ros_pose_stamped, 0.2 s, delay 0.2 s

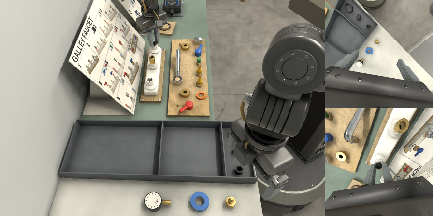R 536 -424 88, 0 0 -100, 99 17 0, 19. L 602 250 239, 0 0 -100, 0 100 0, 110. Camera 838 406 761, -22 -58 -78, -90 42 -7
right_pose: {position: {x: 0.5364, y: -0.4237, z: 0.0881}, orientation: {x: 0.645, y: 0.765, z: -0.001, w: 0.001}}
right_gripper: {position: 0.0190}
left_pose: {position: {x: 0.6024, y: 0.2502, z: 0.2388}, orientation: {x: 0.000, y: -1.000, z: 0.000, w: 0.000}}
left_gripper: {position: 0.1100}

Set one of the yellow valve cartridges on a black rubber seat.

right_pose: {position: {x: 0.5356, y: -0.4240, z: 0.0928}, orientation: {x: 0.645, y: 0.765, z: 0.000, w: 0.001}}
right_gripper: {position: 0.0344}
left_pose: {position: {x: 0.6024, y: 0.2504, z: 0.2387}, orientation: {x: 0.001, y: -1.000, z: 0.000, w: 0.000}}
